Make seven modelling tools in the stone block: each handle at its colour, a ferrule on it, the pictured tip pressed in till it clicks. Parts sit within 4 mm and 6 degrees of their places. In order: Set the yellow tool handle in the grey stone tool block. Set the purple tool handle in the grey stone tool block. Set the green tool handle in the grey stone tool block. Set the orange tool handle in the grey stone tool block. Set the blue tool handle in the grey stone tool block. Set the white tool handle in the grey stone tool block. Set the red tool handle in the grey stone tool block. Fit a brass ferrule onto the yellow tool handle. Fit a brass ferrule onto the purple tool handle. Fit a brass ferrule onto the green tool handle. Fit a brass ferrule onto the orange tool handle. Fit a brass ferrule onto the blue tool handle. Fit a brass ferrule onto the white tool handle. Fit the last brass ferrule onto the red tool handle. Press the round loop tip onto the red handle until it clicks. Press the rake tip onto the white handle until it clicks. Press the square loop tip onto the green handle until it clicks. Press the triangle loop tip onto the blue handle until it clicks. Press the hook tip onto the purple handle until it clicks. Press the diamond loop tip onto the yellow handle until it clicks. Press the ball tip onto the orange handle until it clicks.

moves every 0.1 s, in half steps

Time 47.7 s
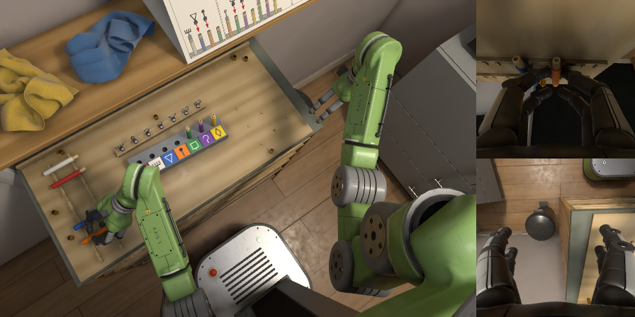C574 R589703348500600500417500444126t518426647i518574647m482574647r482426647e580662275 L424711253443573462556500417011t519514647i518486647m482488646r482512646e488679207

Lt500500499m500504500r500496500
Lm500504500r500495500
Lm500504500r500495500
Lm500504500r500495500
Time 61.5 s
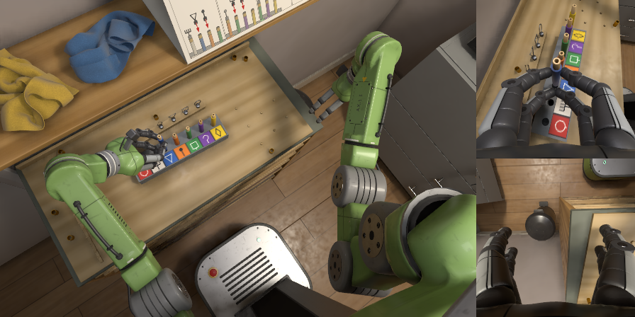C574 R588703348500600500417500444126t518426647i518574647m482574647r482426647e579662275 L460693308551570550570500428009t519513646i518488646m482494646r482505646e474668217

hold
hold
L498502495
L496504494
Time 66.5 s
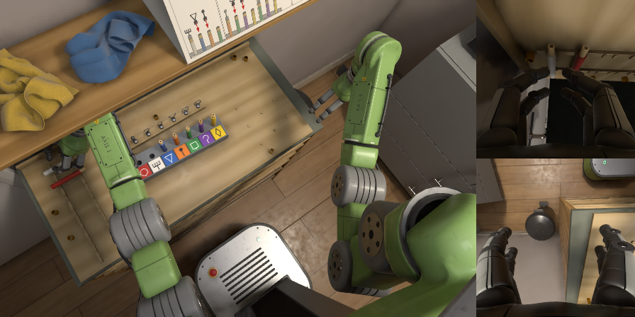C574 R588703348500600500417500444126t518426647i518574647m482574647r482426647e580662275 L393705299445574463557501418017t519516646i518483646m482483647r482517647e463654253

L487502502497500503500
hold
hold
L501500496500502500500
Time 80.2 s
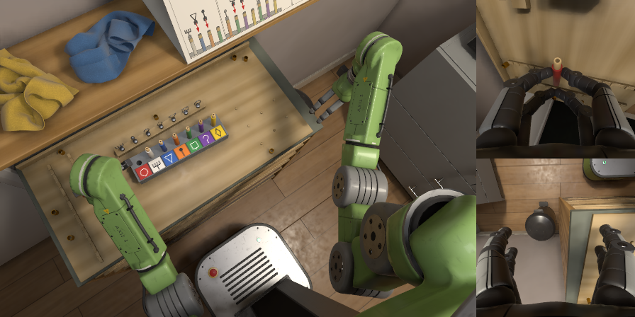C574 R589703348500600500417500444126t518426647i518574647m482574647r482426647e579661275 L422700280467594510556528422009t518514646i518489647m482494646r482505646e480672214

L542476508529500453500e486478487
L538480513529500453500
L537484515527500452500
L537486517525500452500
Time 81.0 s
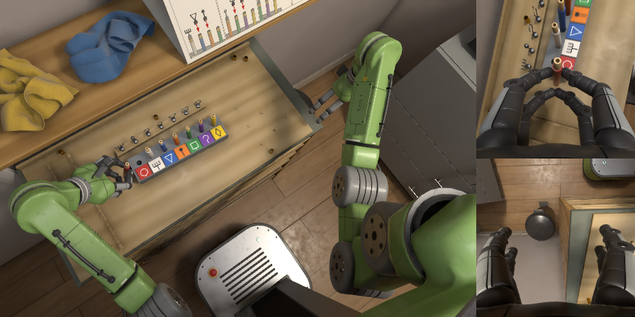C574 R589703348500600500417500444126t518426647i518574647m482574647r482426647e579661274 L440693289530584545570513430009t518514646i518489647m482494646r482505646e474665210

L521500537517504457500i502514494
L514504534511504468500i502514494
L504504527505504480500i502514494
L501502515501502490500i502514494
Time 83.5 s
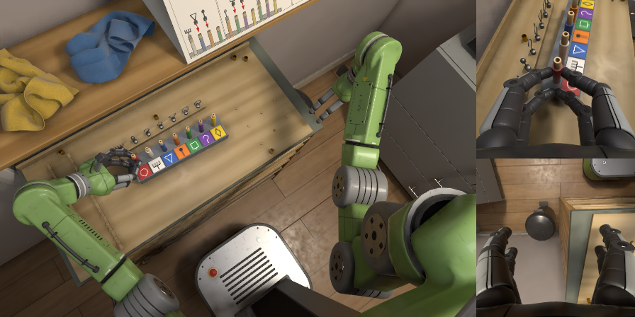C574 R588703348500600500417500444126t518426647i518574647m482574647r482426647e579661274 L442703297552569551570501428008t518514646i518489647m482494646r482505646e467667214

L505498487t499485494i503521490m500518491r500481490
L508498477t500485493i503522489m500519490
L512500470i503522489
L515500467t500487494i503523489
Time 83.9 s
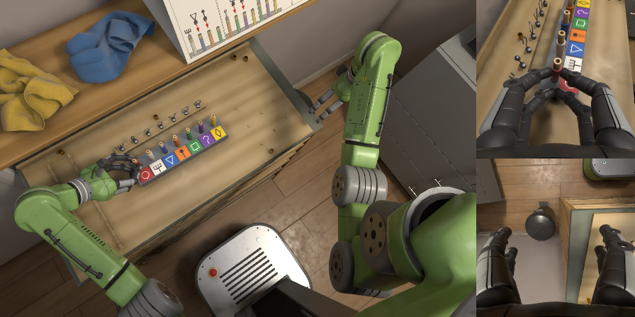C574 R588703348500600500417500444126t518426647i518574647m482574647r482426647e579661274 L444703293551569551570501429008t518512646i518488647m482494646r482504646e469668211

L515500467i503523489e515510482
L512500472i503523489
L504500489i503523489
L499500502i503523489
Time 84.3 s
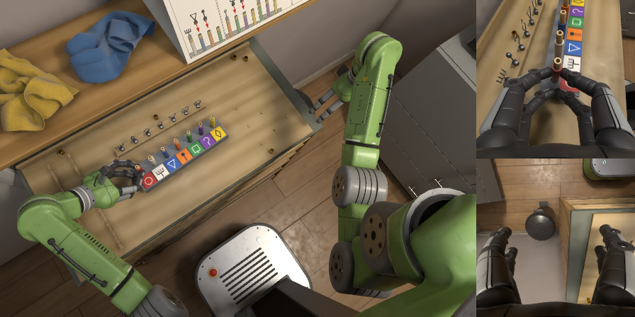C574 R589703348500600500417500444126t518426647i518574647m482574647r482426647e579661274 L445703290551569551570501429008t518513646i518489647m482494646r482504646e472669209

L499500504i503523489
L497500501i503523489
Li503523489
Lt500486494i503523489
Lt500489496i502517492m500514493r500485493
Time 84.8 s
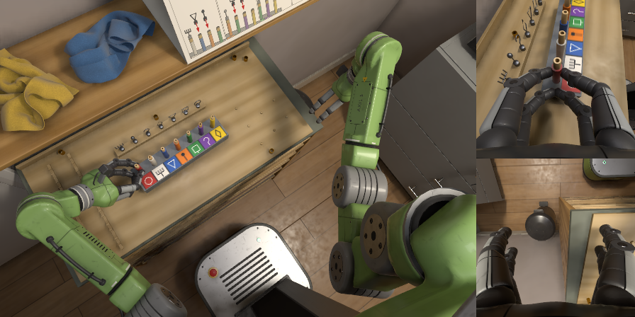C574 R588703348500600500417500444126t518426647i518574647m482574647r482426647e579661275 L445703291552569551570500428008t518513646i518489647m482494646r482504646e471669209

Lt500496499i501506498m500505498r500495498
Lt500501500i500499500m500499500r500501500
Li500499500m500499500
Lt500502500i500498500m500498500r500502500
Lt500502500i500498500m500498500r500502500
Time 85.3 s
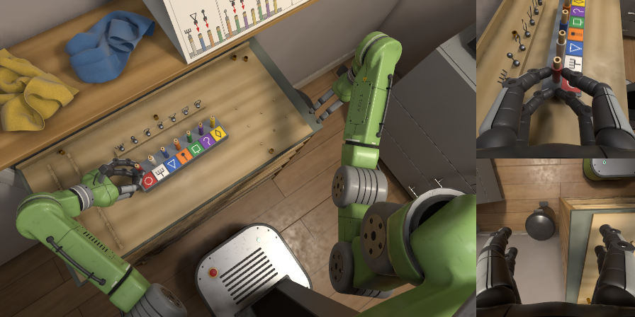C574 R588703348500600500417500444126t518426647i518574647m482574647r482426647e579661275 L445703291552569551570500428012t518515647i518487647m482492646r482506646e471669209

Lt500505500i500495500m500494500r500506500
Lm500493500r500509500
Lt500501499i500497499m500493500r500509500
L501498498t501498500
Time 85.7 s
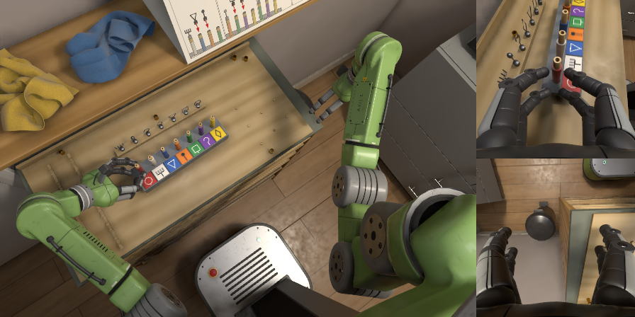C574 R588703348500600500417500444126t518426647i518574647m482574647r482426647e579661275 L445703291552569551570500428021t518519647i518482647m482485646r482514646e471669209

L499496497
L493488489
L487476483499500502500
L493458485497498503500
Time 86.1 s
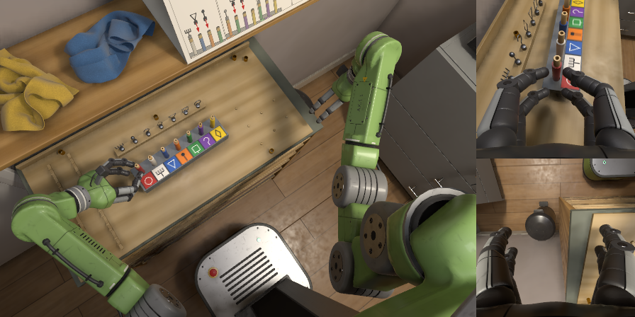C574 R588703348500600500417500444126t518426647i518574647m482574647r482426647e579661275 L443701289551569551570501428019t519517647i518482646m482483646r482517646e471668209

L503444492495496502500
Re499498502 L524434504494494504500e509486503
L542432514494494506500
L558442522492494506500
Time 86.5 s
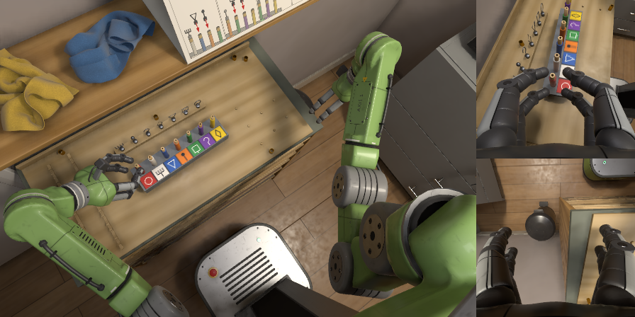C574 R588703348500600500417500444126t518426647i518574647m482574647r482426647e579661274 L447688290547573550573501431019t519517647i518482646m482483646r482517646e473664209

L571454528492494506500
L586470538492494506500
L599480545492494506500
L608494548492494504500
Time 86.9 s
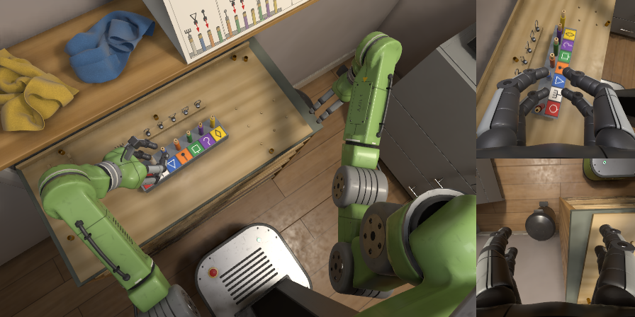C574 R589703348500600500417500444126t518426647i518574647m482574647r482426647e579661274 L465681298541578547576500435019t519517647i518482646m482483646r482517646e480662210

L613504547497492503500
L617514542500490500500
L619518535503490499500
L621524524507490498500
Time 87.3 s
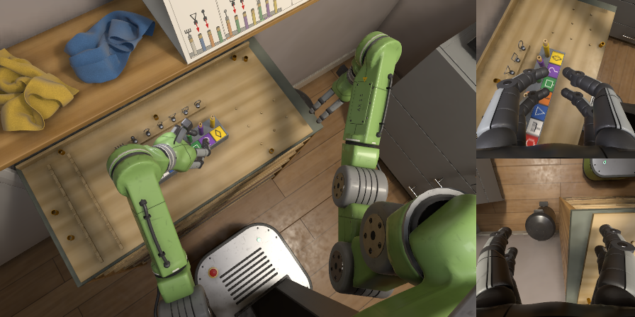C574 R589703348500600500417500444126t518426647i518574647m482574647r482426647e579661274 L489683307536580548580499440019t519517647i518482646m482483646r482517646e488665210

L619530516512488496500
L620536507515486493500
L618542502518486491500
L617548498521488488500
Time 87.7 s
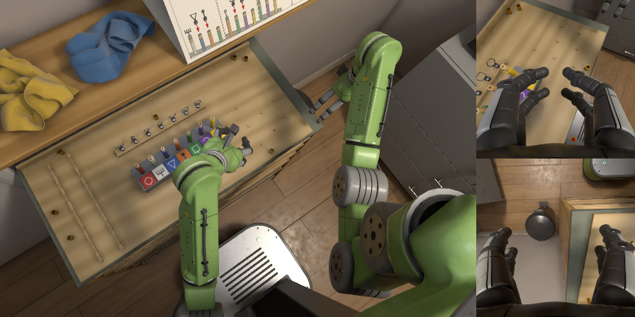C574 R589703348500600500417500444126t518426647i518574647m482574647r482426647e579661275 L515691310534574559586502448019t519517647i518482646m482483646r482517646e494672201

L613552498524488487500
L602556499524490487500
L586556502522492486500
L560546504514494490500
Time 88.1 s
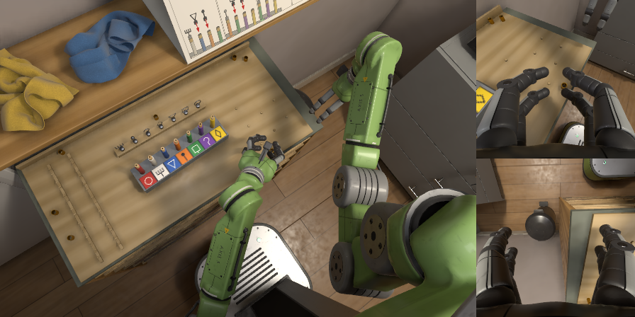C574 R589703348500600500417500444126t518426647i518574647m482574647r482426647e579661275 L537702311535561571589501455019t519517647i518482646m482483646r482517646e495680194

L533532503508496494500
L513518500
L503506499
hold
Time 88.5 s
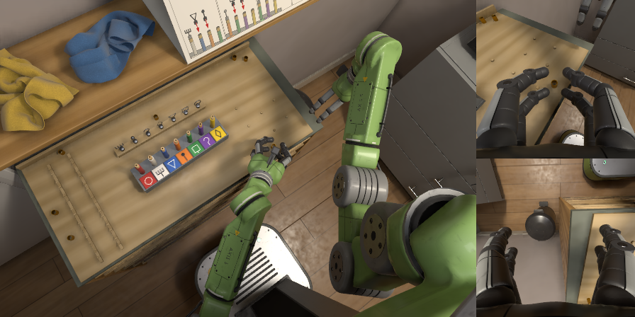C574 R589703348500600500417500444126t518426647i518574647m482574647r482426647e579661275 L542706312535558574590500457019t519517647i518482646m482483646r482517646e495681193

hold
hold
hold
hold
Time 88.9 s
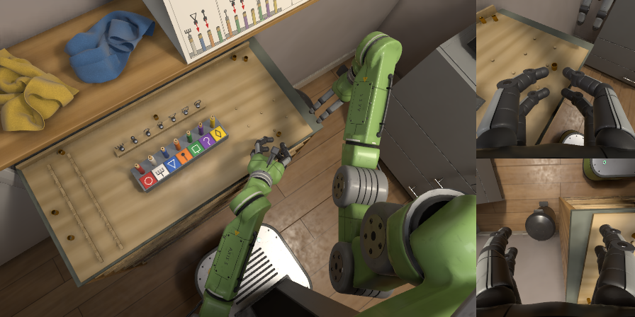C574 R589703348500600500417500444126t518426647i518574647m482574647r482426647e579661275 L541706312535558574590500457019t519517647i518482646m482483646r482517646e495681193

L507496511498490499500
L514492526496478501500
L526488543490466503500
L531490553489458502500
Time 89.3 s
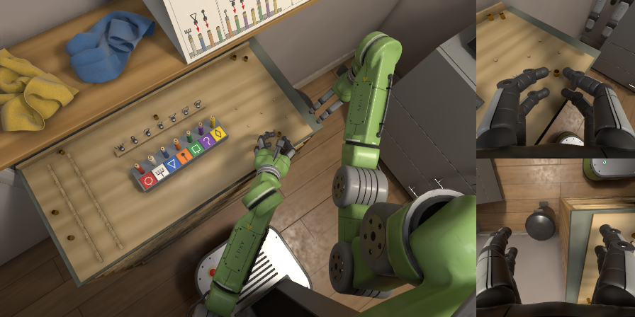C574 R588703348500600500417500444126t518426647i518574647m482574647r482426647e579661275 L544705318524561576595500470019t519517647i518482646m482483646r482517646e499680200

L528496548493462502500
L517508536495474502500
L507508517497486501500
hold
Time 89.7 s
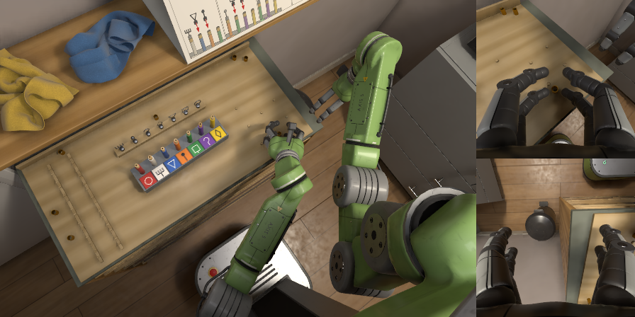C574 R589703348500600500417500444126t518426647i518574647m482574647r482426647e579661274 L548706326508564576600500490019t519517647i518482646m482483646r482517646e506677211

hold
hold
L501512503
L501524509
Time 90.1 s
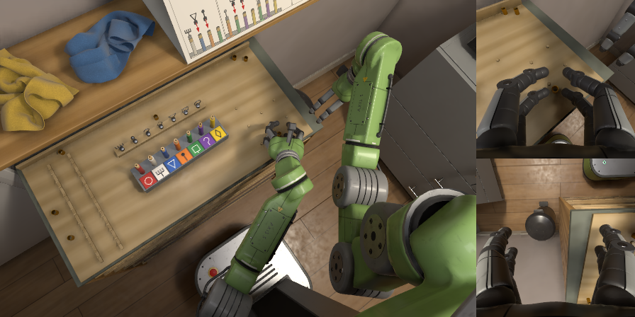C574 R589703348500600500417500444126t518426647i518574647m482574647r482426647e579661274 L548707326507564576600500491019t519517647i518482646m482483646r482517646e506678212

L500528513
L501524511
L501512504
hold
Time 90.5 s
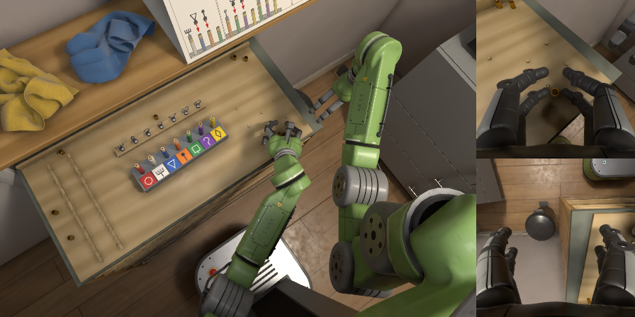C574 R589703348500600500417500444126t518426647i518574647m482574647r482426647e579661274 L548712329507564576600500491019t519517647i518482646m482483646r482517646e507679213

hold
hold
L499500497
Lt500495500i500504501m500504501r500496501
hold
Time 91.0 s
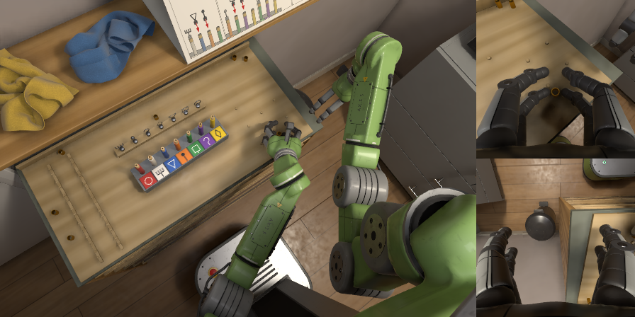C574 R589703348500600500417500444126t518426647i518574647m482574647r482426647e579661274 L548712329507564576600500490015t519515647i518483647m482484647r482516647e507679213

Lt500495500i500505500m500504500r500495500
Lt500495500i500506500m500506500r500494500
Lt500495500i500506500m500501500r500498500
Lt500495500i500506500
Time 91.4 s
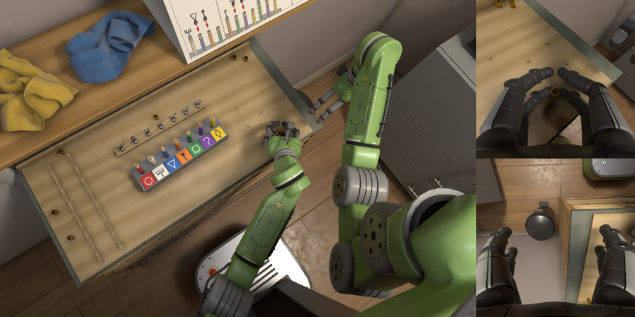C574 R589703348500600500417500444126t518426647i518574647m482574647r482426647e579661274 L548712329507564576600500490002t519508647i518490647m482486648r482513648e507679213

Lt500495500i500506500m500501499r500499499
Lt500499499i500503499m500506498r500494498
Lt500496497i500507496m500511496r500489496
Lt500493496i500511494m500515494r500485494
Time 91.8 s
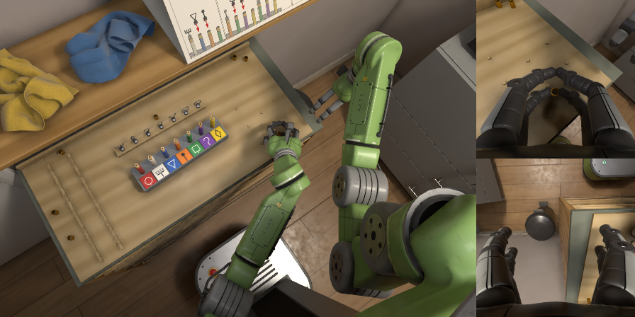C574 R589703348500600500417500444126t518426647i518574647m482574647r482426647e579661274 L548712329507564576600500490000t519506646i518494646m482487647r482512647e507679213

Lt500492496i500512494m500516493r500484493
hold
Lr500485494
L497488497
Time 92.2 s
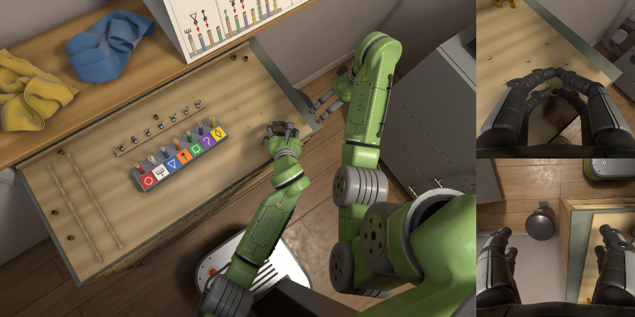C574 R589703348500600500417500444126t518426647i518574647m482574647r482426647e579661274 L548712329507564576600500490000t519505646i518494646m482487647r482511647e507679213

L490468499500502500500
L468448500500504500500
L439432500500506500500
L413426502500508500500
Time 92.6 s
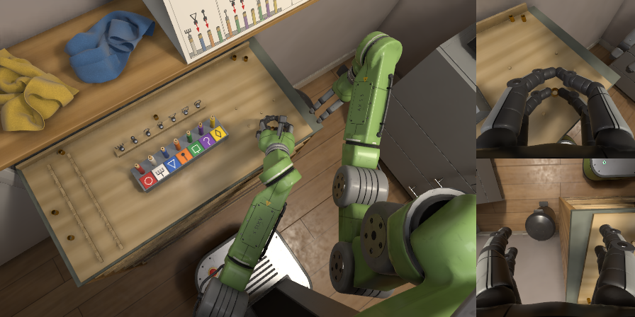C574 R589703348500600500417500444126t518426647i518574647m482574647r482426647e579661274 L539700329510564576599500487000t519505646i518494646m482487647r482511647e504677212

L399426504500508500500
L395432504500510500500
L393436503500510500500
L391438503499510502500
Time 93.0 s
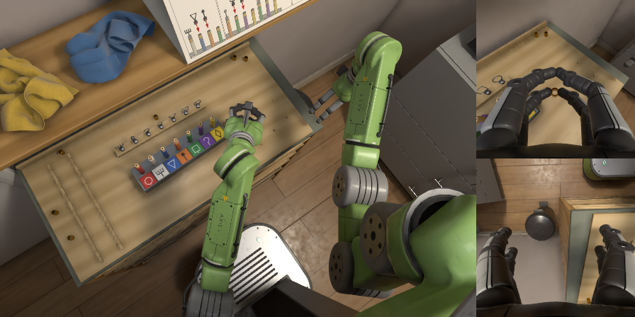C574 R589703348500600500417500444126t518426647i518574647m482574647r482426647e579661275 L517686330516564575598500480000t519505646i518494646m482487647r482511647e498673211

L391444503499510502500
L402458502500510500500
L422482501500506500500
L449504500500504500500
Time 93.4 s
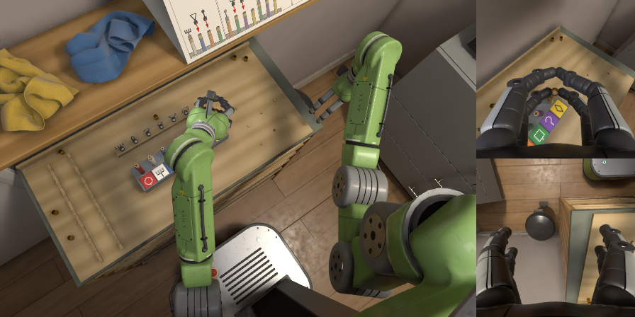C574 R589703348500600500417500444126t518426647i518574647m482574647r482426647e579661274 L498680331521564574596500473000t519505646i518494646m482487647r482511647e492670214

L477520499
L494520498
hold
hold
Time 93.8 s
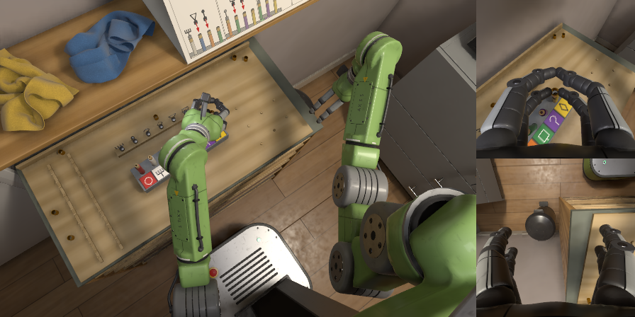C574 R589703348500600500417500444126t518426647i518574647m482574647r482426647e579661274 L497683331521564574596500473000t519505646i518494646m482487647r482511647e492671214

hold
L501502496
L502504494
L502504494
L501506496
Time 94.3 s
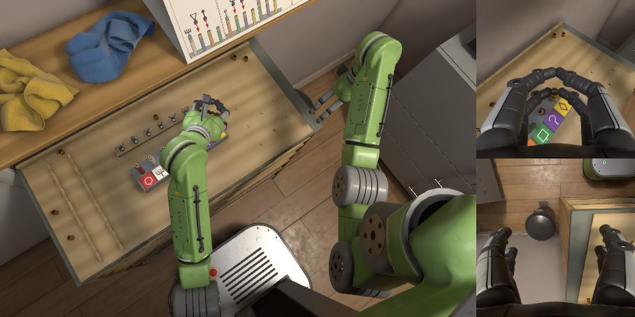C574 R589703348500600500417500444126t518426647i518574647m482574647r482426647e579661274 L497684331521564574596500473000t519505646i518494646m482487647r482511647e492671213

L501508498
L501508498
L499508497
L499510497
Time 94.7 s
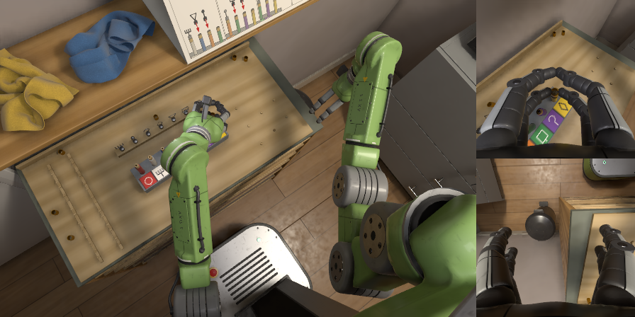C574 R589703348500600500417500444126t518426647i518574647m482574647r482426647e579661274 L497686331521564574596500473000t519505646i518494646m482487647r482511647e492672213

L499510497
L499510496
L499508496
hold
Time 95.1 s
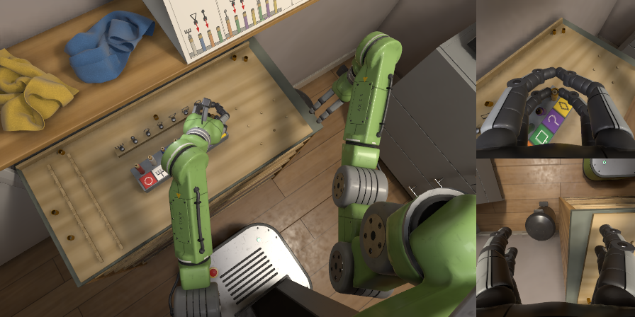C574 R589703348500600500417500444126t518426647i518574647m482574647r482426647e579661274 L497688331521564574596500473000t519505646i518494646m482487647r482511647e492673212

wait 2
Lt500495497i500509495m500514494r500487494
Lt500502499i500501498m500506497r500495497
Lt500509500i500492500m500498499r500503499
Lt500511501i500488501m500495500r500506500
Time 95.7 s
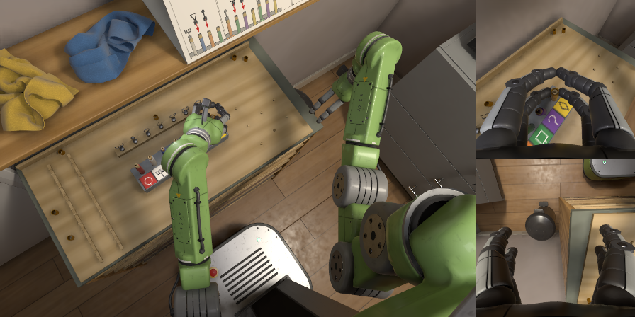C574 R589703348500600500417500444126t518426647i518574647m482574647r482426647e579661274 L497688331521564574596500473000t519509645i518493645m482486646r482513646e492673212

Lm500495500r500506500
Li500494501
L500492494m500499500r500502500
L498480489
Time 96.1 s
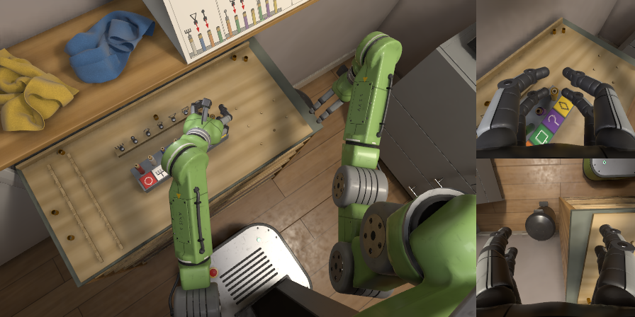C574 R589703348500600500417500444126t518426647i518574647m482574647r482426647e579661274 L497688331521564574596500473018t519517646i518483646m482482647r482518646e492673212

L494470487498492499500r500499500
L492468493492480499500
L490474503487468500500
L491484514485460499500
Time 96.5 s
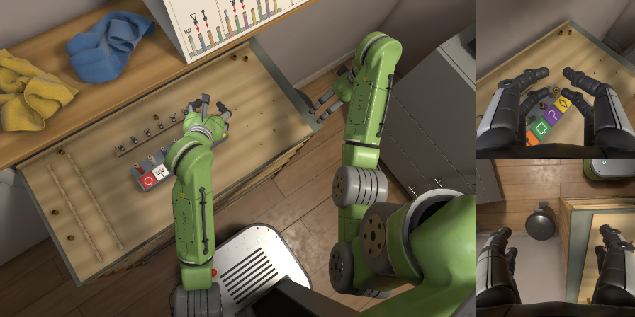C574 R589703348500600500417500444126t518426647i518574647m482574647r482426647e579661274 L495682330512568573599498486019t519517646i518483646m482482646r482517646e493669213

L492494523484456499500
L493500527481454500500
L493502527481454500500
L493504525484454499500
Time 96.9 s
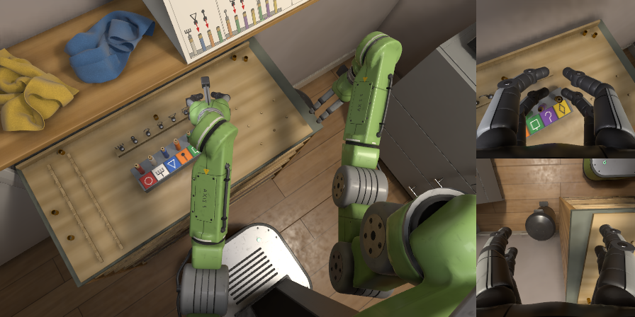C574 R589703348500600500417500444126t518426647i518574647m482574647r482426647e579661274 L493683335490577563598498519019t519517646i518483646m482482646r482517646e496663224

L493504521487460500500
L495502515489472501500
L497502508494482500500
hold
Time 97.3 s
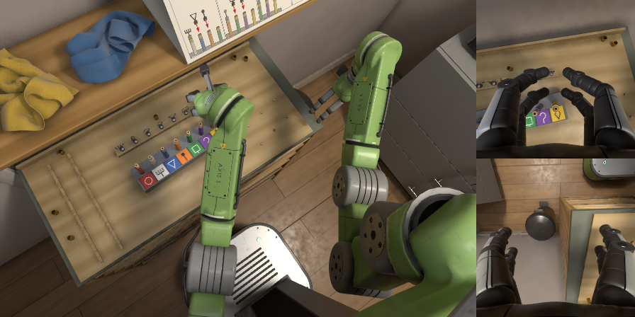C574 R589703348500600500417500444126t518426647i518574647m482574647r482426647e579661274 L492684339477582553592500540019t519517646i518483646m482482646r482517646e499657233

hold
hold
hold
B500497500
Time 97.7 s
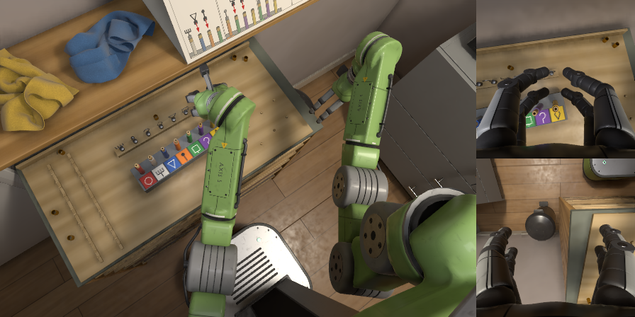C574 R589703348500600500417500444126t518426647i518574647m482574647r482426647e579661274 L492684339476582553591500541019t519517646i518483646m482482646r482517646e499657233

B500487500
B500473501
B500461501
B500454501
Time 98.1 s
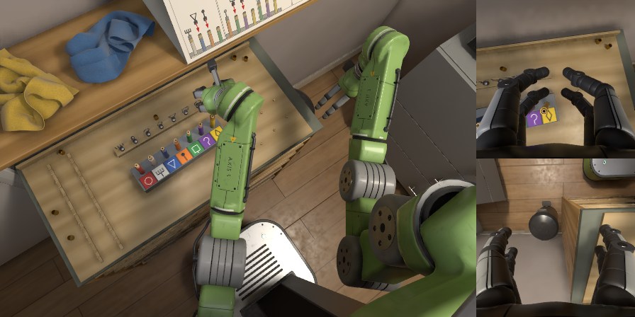C574 R595702353500600500417500444126t518426647i518574647m482574647r482426647e587661280 L498684344477582553591499541019t519517646i518483646m482482646r482517646e507657239

B499451500
B499453500
L496496494 B500461501
B500472501
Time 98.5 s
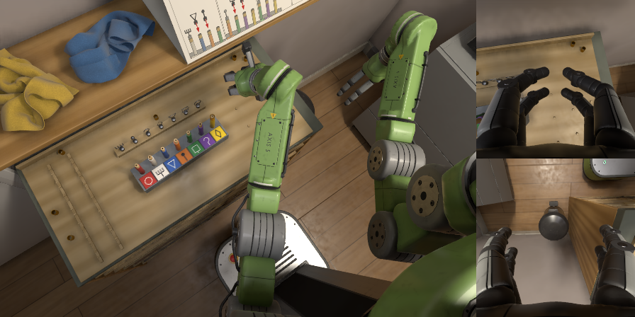C574 R613703365499600500418499443126t518426647i518574647m482574647r482426647e603661291 L516684356476582552591501541019t519517646i518483646m482482646r482517646e523657249

B500486500
hold
hold
hold
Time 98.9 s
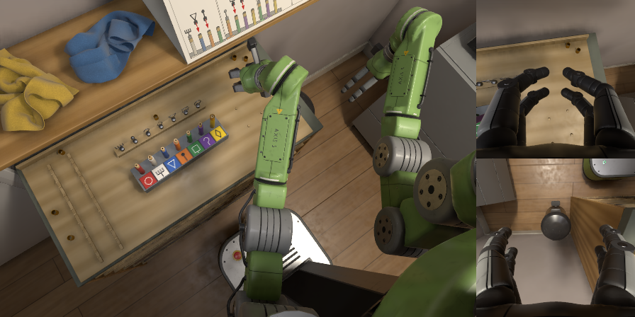C574 R615703366500600500418500443126t518426647i518574647m482574647r482426647e606661292 L518684357476582553591500541019t519517646i518483646m482482646r482517646e525657251

hold
hold
hold
hold
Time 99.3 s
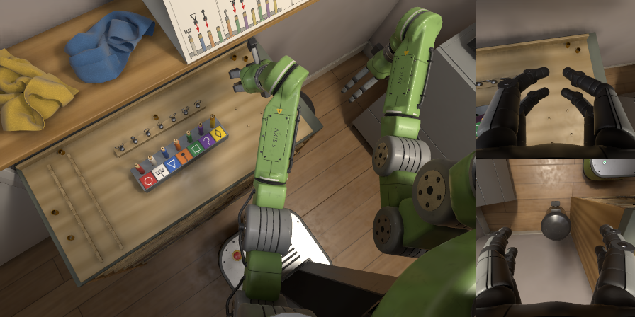C574 R616703367500600500418499443126t518426647i518574647m482574647r482426647e606661293 L518684358476582552591500541019t519517646i518483646m482482646r482517646e526657251

hold
hold
hold
L505508516506500502500
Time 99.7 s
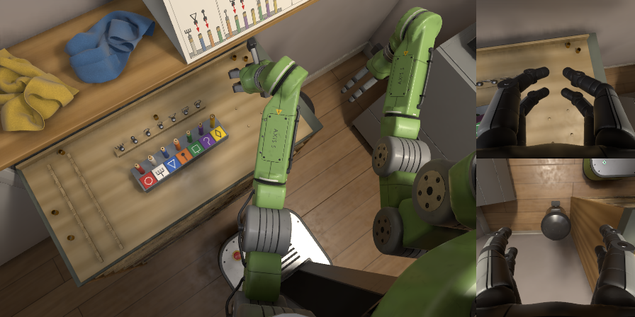C574 R615703367500600500418500443126t518426647i518574647m482574647r482426647e606661293 L518684357476582553591500541019t519517646i518483646m482482646r482517646e526657251

L509520537511500506500
L513534561518500508500
L515544579524500510500
L516552588528500512500
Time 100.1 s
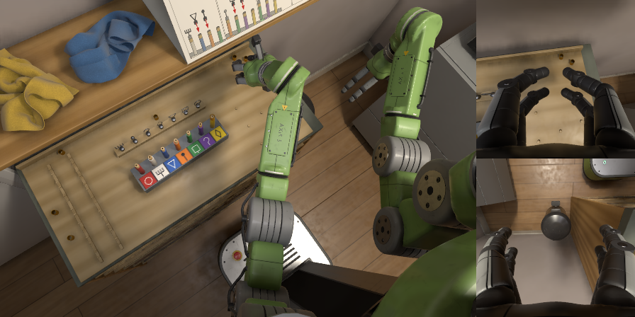C574 R615703367500600500418500443126t518426647i518574647m482574647r482426647e606661293 L520690370472574561591500542019t519517646i518483646m482482646r482517646e528660257

L518552591530502512500
L516554584526502511500
L511552572522502510500
L505542546517502506500
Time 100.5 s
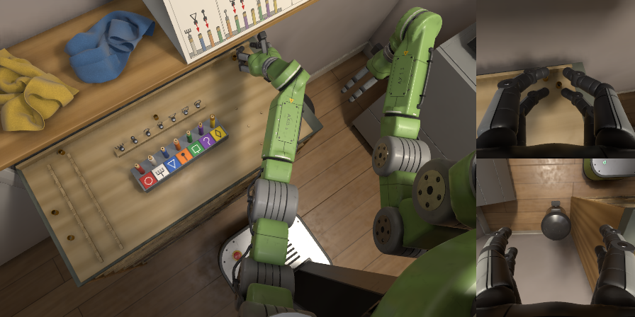C574 R615703367500600500418500443126t518426647i518574647m482574647r482426647e606661293 L523702388467561572591501542019t519517646i518483646m482482646r482517646e531662267

L502528524
L499514508
hold
L499500497502500501500
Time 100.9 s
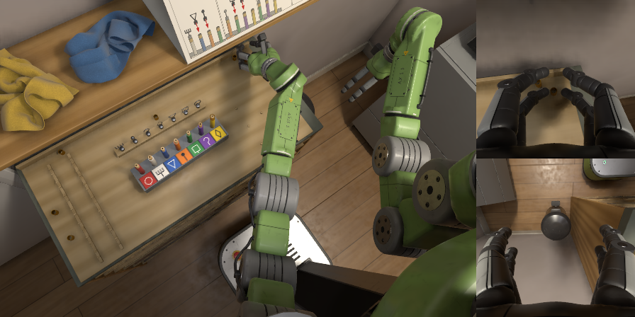C574 R615703367500600500418500443126t518426647i518574647m482574647r482426647e606661293 L523706392467558574591500541019t519517646i518483646m482482646r482517646e532663269

hold
hold
hold
hold
L499496496
